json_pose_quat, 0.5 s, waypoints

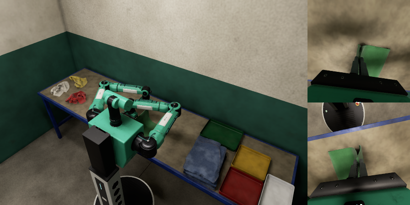R 362 141 162, 0 0 -100, 1 100 0, 7. L 577 139 162, 0 -1 -100, -1 -100 1, 4. Base. Camera -639 -777 1470, 64 44 -63, 56 -83 0
{"right": {"position": [0.362, 0.141, 0.162], "rotation": [0.002, -0.006, -1.000, 0.002], "gripper": 0.007}, "left": {"position": [0.577, 0.139, 0.162], "rotation": [0.003, 1.000, -0.007, 0.000], "gripper": 0.004}, "base": [0.000, 0.000, 0.000]}

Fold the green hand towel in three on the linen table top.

{"right": {"position": [0.362, 0.137, 0.165], "gripper": 0.008}, "left": {"position": [0.578, 0.135, 0.166], "rotation": [0.002, 1.000, -0.008, 0.000], "gripper": 0.000}}
